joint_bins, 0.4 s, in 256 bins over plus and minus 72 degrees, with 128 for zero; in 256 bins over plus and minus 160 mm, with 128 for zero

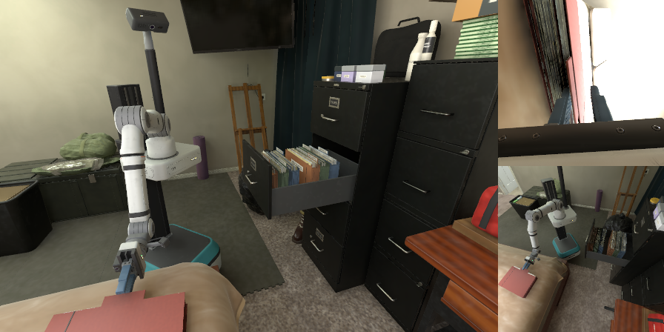R joints 51 70 90 0 -62 90, 544 -600 138, 62 -77 -14, 9 -11 99, 26. Torso joints 505. Camera 1042 -816 655, -45 81 -38, 88 47 -3

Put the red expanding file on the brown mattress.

128 128 129 128 127 128 183 128
